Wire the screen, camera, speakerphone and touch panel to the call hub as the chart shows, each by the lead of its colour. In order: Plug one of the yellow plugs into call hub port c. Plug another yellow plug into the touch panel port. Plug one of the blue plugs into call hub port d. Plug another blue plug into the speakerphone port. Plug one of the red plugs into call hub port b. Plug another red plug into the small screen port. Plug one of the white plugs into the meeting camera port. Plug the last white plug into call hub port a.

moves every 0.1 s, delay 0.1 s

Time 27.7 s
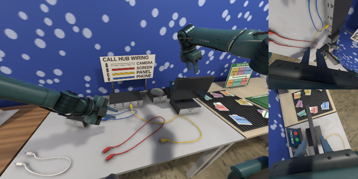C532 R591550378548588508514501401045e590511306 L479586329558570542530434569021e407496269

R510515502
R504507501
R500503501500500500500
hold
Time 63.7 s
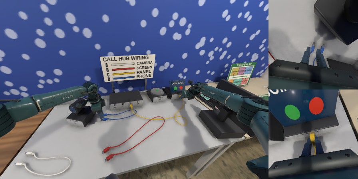C532 R605621405486583554598502522013e606558302 L450615352509600504472499596021e405549288

hold
hold
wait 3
R500500500500500500500
hold
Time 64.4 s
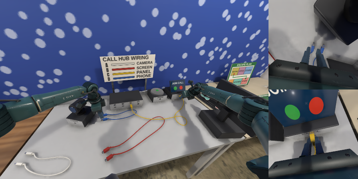C532 R605621405487583555598501522013e607558302 L450615352509600504472499596021e405549288

hold
hold
R500500499500500500514
R500500499500500500508
hold
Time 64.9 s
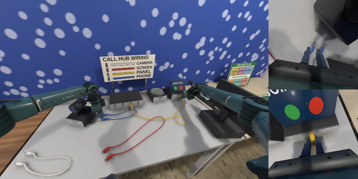C532 R605621405487583555598501521020e607558302 L450615352508600504472499596021e405549288

hold
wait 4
R500499501
hold
hold
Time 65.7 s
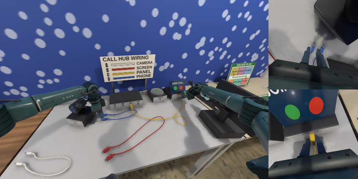C532 R605621405487583555598501522021e607558302 L450615352508600504472499596021e405549288

R500500500
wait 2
R502494495
R503486488 L500500501
R502478479498500500500 L500501501
R497474470496499500500 L500503500500499500500
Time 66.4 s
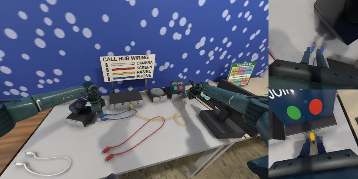C532 R606618403487582555598501521021e610556299 L450615352508600504472499596021e405549288

R489478464494499499500 L500504500
R480489461492500498500 L500503499
R475497459490500498500 L500503500
R473500458489499498500 L499503500
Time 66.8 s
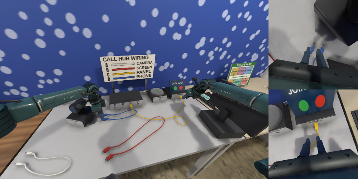C532 R602609389488587549598501522021e620550289 L450616352508600504471499596021e405550288

R473500458488499498500 L500503500
R472500459488499498500 L500503500
R472500460489499498500 L500504500
R471501460489499497500 L500504499
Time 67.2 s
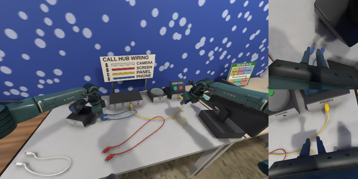C532 R590609371490593534597502522021e623547284 L450618352508600504471499596021e405551288

R472506461489500498500 L500503499
R474513463491500498500 L499503499
R480521470494500499500 L499503500
R486525478 L500502500
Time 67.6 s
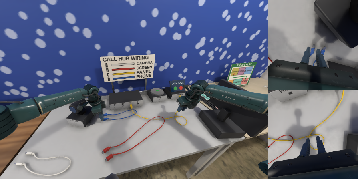C532 R579611355494597521597502523021e624547283 L450619352508600504471499596021e405551288

R491522487
R494516492
R496509495499499500500 L500500499500499500500
hold
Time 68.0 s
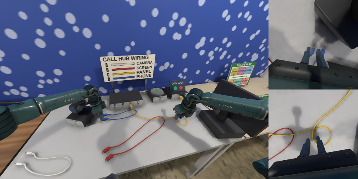C532 R574620349494598519597502523021e624549283 L450620352508600504471499596021e405552288

hold
hold
hold
R501503500 L500504501
R501507500 L500507501
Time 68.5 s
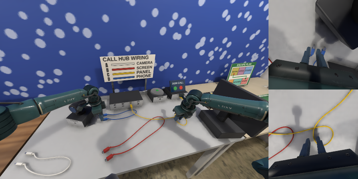C532 R574620348494598518597502523021e624550283 L450620352508600504470499595021e405552288

R500510501 L500510500
R499510501 L500510500
R500508500e499498502 L501508499
R500506499 L501506499
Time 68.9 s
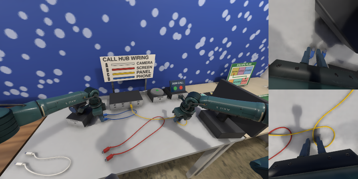C532 R574624348494598518597502523021e623551284 L450624352508600504470499595021e406553288

L500503500
hold
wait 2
R500500500500500500478 L500500500500500500479
L500500500
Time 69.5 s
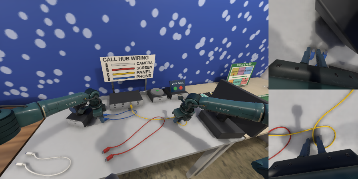C532 R574626348494598518597502523021e623550284 L450625352508600504470499595021e406554288

hold
hold
hold
hold
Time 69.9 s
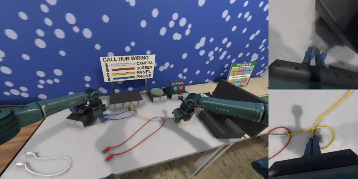C532 R574626348494598518597502523003e623550284 L450625352508600504470499595012e406554288

hold
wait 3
R500493500
R498485502500501500500
R493483509500507500500
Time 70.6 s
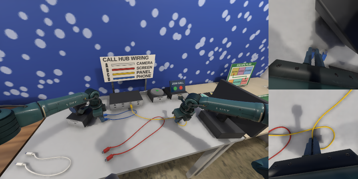C532 R574625348494598518597502523003e623550284 L450625352508600504470499595011e406554288

R488485516500513500500
R486491520500517500500
R486496521500518500500
R485499521500518500500
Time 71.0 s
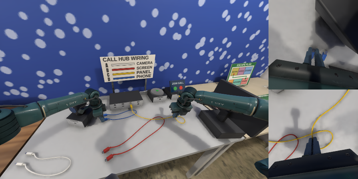C532 R570619353497598519600502507003e620550289 L450625352508600504470499595011e406554288

R484499522501517500500
R484499521501517499500
R484500521500518500500
R483500521500518500500e475501522
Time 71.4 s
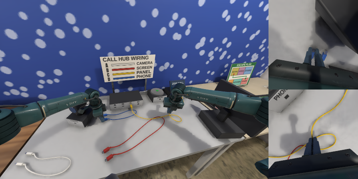C532 R563619362502598520598502482003e611551299 L450625352508600504470499595011e406554288

R483500521500517500500
R484499521500517500500
R485499521500518500500
R485500521501518500500
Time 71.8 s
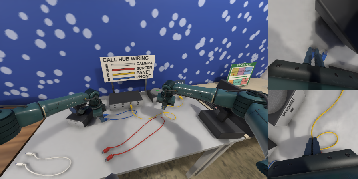C532 R556619371506598518590502457003e600553308 L450626352508600504470499595011e406555288

R485503520501517500500
R488510516500513500500
R492515511500509500500
R496516506
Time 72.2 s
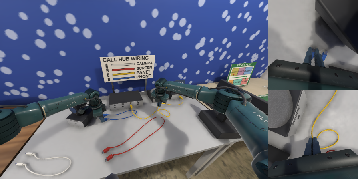C532 R549620379511598516577502437003e589554314 L450626352508600504470499595011e406555288

R499512503
R500507501500500500500
R500502500
hold
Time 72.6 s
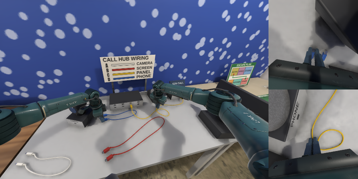C532 R548626381511598515575502433003e585557315 L450626352508600504470499595011e406555288

hold
R499500502
R497500503
R495500503
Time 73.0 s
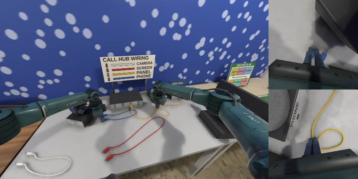C532 R548626381511598515575502433003e585557315 L450626352508600504470499595011e406555288

R494500504
R495500503
R496500502
hold
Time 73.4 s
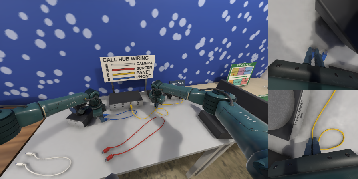C532 R546626383511598515575502434003e582557316 L450626352508600504470499595011e406555288

hold
hold
R500501500500500500521
hold
hold
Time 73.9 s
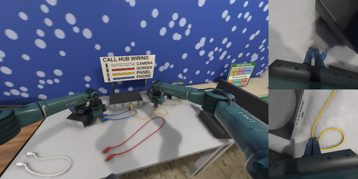C532 R546626383511598516575502433005e582557316 L450626352508600504470499595011e406555288

hold
hold
hold
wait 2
R501490499 L500489499
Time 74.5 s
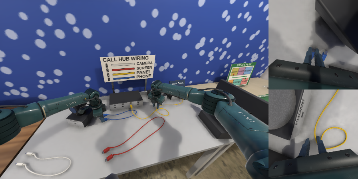C532 R546626383511598515575502434024e582557317 L450626352508600504470499595011e406555288

R501478497 L501477497501501500500
R500465496501499501500 L504467496504505499500
R498459493501498501500 L508466496506509497500
R492459486503494503500 L512472497508512496500
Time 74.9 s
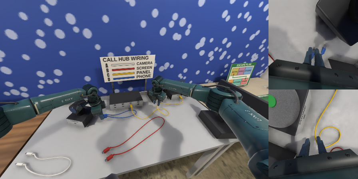C532 R546616382511598517575503434024e585554316 L451615351510599507475495597011e403551287

R486465478505490506500e527483489 L514481497510514495500
R483474473506487507500 L515488497511515495500
R482481472506486508500 L516490497511515495500
R481485473506486508500 L516492498511515495500
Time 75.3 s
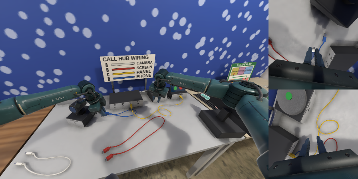C532 R540601372500597525584514447024e595546312 L457607349519596519494482598011e398547283

R482487473506486508500 L516494498511515495500
R481487474506486508500 L516493498511515495500
R481485475506486508500 L515493497511515495500
R480485476506486508500 L515494496511515495500
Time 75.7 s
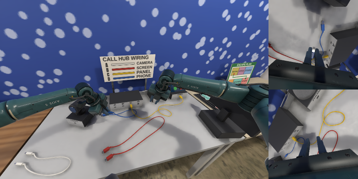C532 R532595361483593532590528467024e604546306 L463604348531591529514466593011e394549280

R480486475506486508500 L515494497511515495500
R481486475506486508500 L516493497511515495500
R481486474506486508500 L517492497511515495500
R480486473507486509500 L516492496511515495500
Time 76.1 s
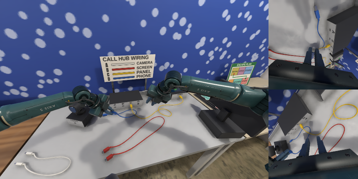C532 R524589351466587536591540489024e609546301 L470601346544583535530450581011e391551277

R480486472507486508500 L515492496511515495500
R481485472506486508500 L515493495511515495500
R481485472506486508500 L516493495511515495500e498505497
R480487473506486508500 L516493495511515495500
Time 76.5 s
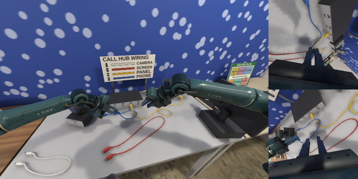C532 R516583339449578535585551512024e613547297 L476598344558573536542436564011e390555275

R478489474507486508500e503499496 L515493495511515495500
R472497480506487508500 L515493495511515495500
R468507487505489506500 L515493495511515496500
R469517498503493504500 L514494495510513496500
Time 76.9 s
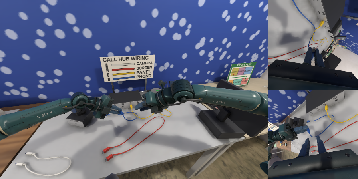C532 R506581330434569531575558532024e614548296 L483595342570563533549424542011e389558274

R474521506 L511495496508511496500
R482518507 L508496496506508497500
R488513505 L506497498504506498500
R494506503 L503498499
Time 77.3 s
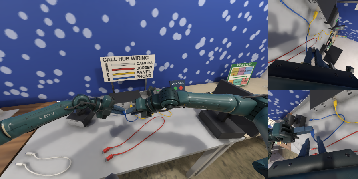C532 R496589331431567529572559537024e607553303 L487593340577556529550418526011e390562273

hold
hold
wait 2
R498502501
R495505502
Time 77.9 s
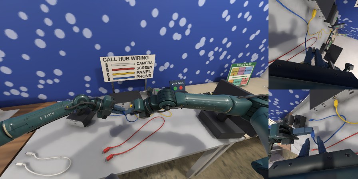C532 R495590332431566529572559537024e606554304 L487593340578556528550417524011e390563274

R492508504
R490509506
R490509505e490502507
R491508504
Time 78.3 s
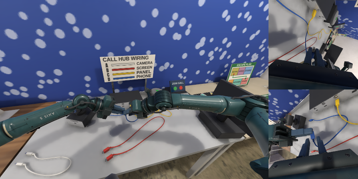C532 R492592333431566529572559537024e603556306 L487593340578556528550417525011e390563274

R494505503
R496504502
hold
hold
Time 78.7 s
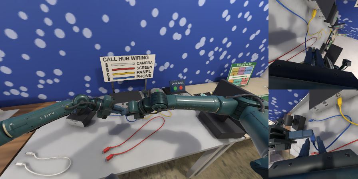C532 R489595335431567529572559536024e600557308 L487593340578556528550417525011e390563274

hold
R500500500500500500476
hold
hold
hold
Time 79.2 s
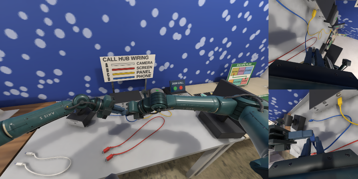C532 R489595335431566529572559536014e600557308 L487593340578556528550417525011e390563274

hold
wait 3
L500500500500500500514
L500500500500500500510
hold
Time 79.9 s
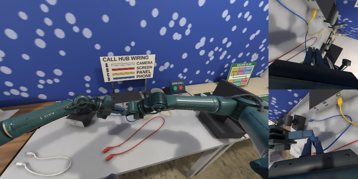C532 R489595335431566529572559536013e600557308 L487593340578556528550417525016e390563274

hold
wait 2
L492494496
L482487494
L473484494497496502500
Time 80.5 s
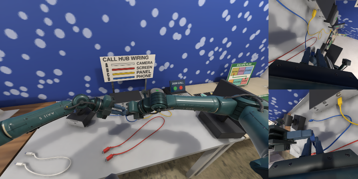C532 R489595335431567529572559536013e600557308 L486592339578556528550417525021e389562273

L471487496493491503500
L475493500491487504500
L482499504489486505500
R503502503500501498500 L486502506489486505500
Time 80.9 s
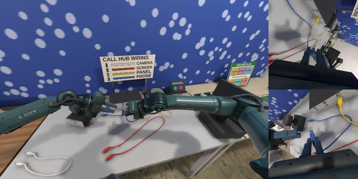C532 R489595335431566529572559537013e600557308 L475587338572561532550421537021e383557267

R506504507501501496500 L488503507489485505500
R509507512502502494500 L489505507489485505500
R511510515503503492500 L489505507489485505500
R512511516503504491500 L489506507489485505500
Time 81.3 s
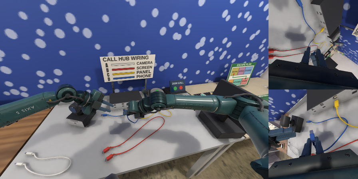C532 R491597337435569531576555536013e599556308 L470588341560571536545433559021e384552269

R512511515503504491500 L489506507489485505500
R513511516503504491500 L490506507489485505500
R514511516503504491500 L490506506489485505500e508488510
R514510516503504491500 L490506506489485505500
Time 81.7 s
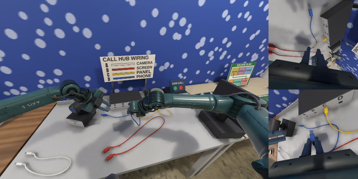C532 R497601344446576537584543534013e598556309 L466590344547581535534447578021e387548273

R513510516503504492500e496496503 L490506506489485505500
R512510517504503492500 L489505506489485504500
R513511517504503491500 L489505506489485505500
R513512517503504491500 L489506506489485505500
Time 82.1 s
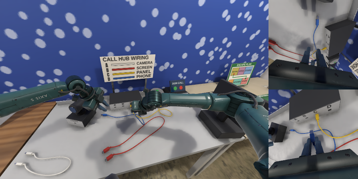C532 R502605351458580544590530531013e596555310 L461593347534589530518462591021e390544277

R513511517503504491500 L490506506489485505500
R512510516503504491500 L490506505489485505500
R513510516503504491500 L491507506489485505500
R512511517503503491500 L489509507489485505500
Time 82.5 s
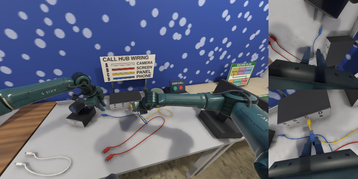C532 R508610358472582549595517527013e593555312 L457595349521595521499479598021e396542282

R511512519503503492500 L488511509489485505500
R510514521503503493500 L487517512490485505500
R507514522502502495500 L487523515491487504500
R504513520501501497500 L488529517494492503500
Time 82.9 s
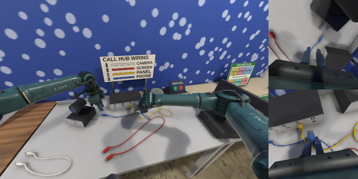C532 R512615366484583554597504523013e590556314 L452600354511599509478494597021e403542287

R501511517 L490531517
R500508512 L493526514500499500500
R499505508e496499502 L495516510
L498507505
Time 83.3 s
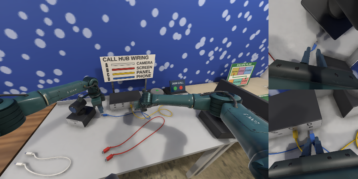C532 R513620373486583554598501522013e586558315 L448612360508600504471499596021e411548291

hold
R500499500
L500500500
hold
R500500501
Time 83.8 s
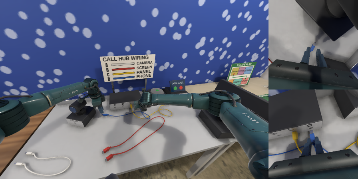C532 R513620374486583554598502522013e586557315 L447614362509600504471498596021e412549292

R500500502
R500501502
R500501503
R500500503
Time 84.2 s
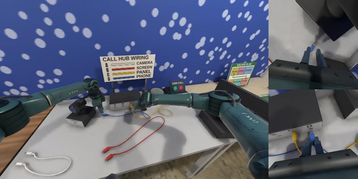C532 R513620375486583554598502522013e585557315 L447614362509600504471498596021e412549292

hold
R500500502
R500500502
R500500502
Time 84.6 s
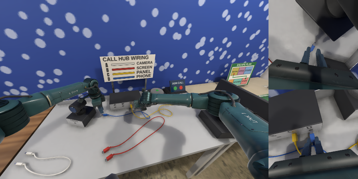C532 R513620376486583555598502522013e585557315 L447614362509600504471498596021e412549292

R499500502
R499500503
hold
R500500502
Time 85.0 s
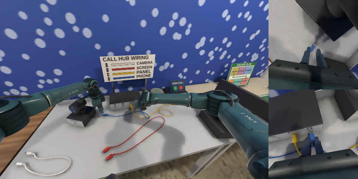C532 R513620377486583554597502522013e585558316 L447614362509600504471498596021e412549292

R501501503500501500500
R500501503
R500501504
hold
